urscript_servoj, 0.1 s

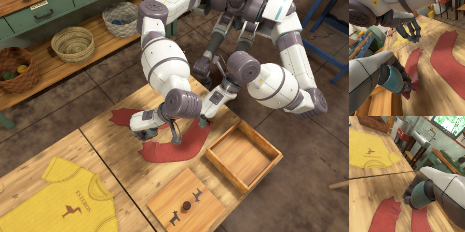R joints 147 7 -96 53 -113 111 -71, 988 -57 96, 1 -2 -100, 30 -95 3, 0, tips 19 53 152, 28 63 154, 5 61 153. L joints 116 36 -46 107 57 -97 38, 825 107 98, 3 -1 -100, -96 28 -3, 0, tips 20 -45 154, 28 -62 155, 7 -61 154. Torso joints 155. Camera 1263 168 855, -46 -19 -87, -45 89 4
servoj([2.5595, 0.1269, -1.6690, 0.9248, -1.9687, 1.9420, -1.2305]) # right
rq_move(255) # right
set_thumb([0.019, 0.053, 0.152]) # right
set_index([0.028, 0.063, 0.154]) # right
set_middle([0.005, 0.061, 0.153]) # right
servoj([2.0223, 0.6273, -0.8104, 1.8713, 0.9997, -1.6892, 0.6565]) # left
rq_move(255) # left
set_thumb([0.020, -0.045, 0.154]) # left
set_index([0.028, -0.062, 0.155]) # left
set_middle([0.007, -0.061, 0.154]) # left
set_torso([0.155])

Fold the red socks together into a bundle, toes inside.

servoj([2.5590, 0.1264, -1.6687, 0.9315, -1.9689, 1.9397, -1.2310]) # right
rq_move(254) # right
set_thumb([0.024, 0.070, 0.145]) # right
set_index([0.029, 0.051, 0.149]) # right
set_middle([0.006, 0.060, 0.152]) # right
servoj([2.0155, 0.6320, -0.8077, 1.8798, 0.9929, -1.6782, 0.6591]) # left
set_thumb([0.024, -0.076, 0.142]) # left
set_index([0.029, -0.042, 0.146]) # left
set_middle([0.007, -0.053, 0.150]) # left
